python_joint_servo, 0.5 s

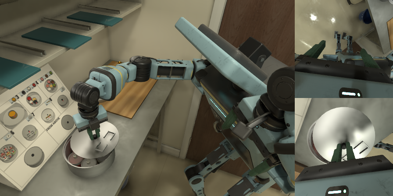R joints 125 16 -84 59 90 -100 118, 635 -128 964, -2 -2 -100, -96 -27 2, 15. L joints 144 50 -53 115 -43 115 -93, 309 218 1206, 0 -21 -98, -2 -98 21, 110. Torso joints 364. Base. Camera 619 430 1582, -26 -74 -63, -95 30 4
right.servo_j([2.177, 0.271, -1.460, 1.031, 1.570, -1.749, 2.058])
right.gripper.move(0.015)
left.servo_j([2.511, 0.871, -0.925, 2.015, -0.753, 2.013, -1.628])
left.gripper.move(0.110)
torso.move(0.364)
base.move(0.000, 0.000, 0.000)

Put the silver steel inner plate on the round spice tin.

right.servo_j([2.181, 0.097, -1.477, 0.719, 1.540, -1.759, 1.910])
right.gripper.move(0.008)
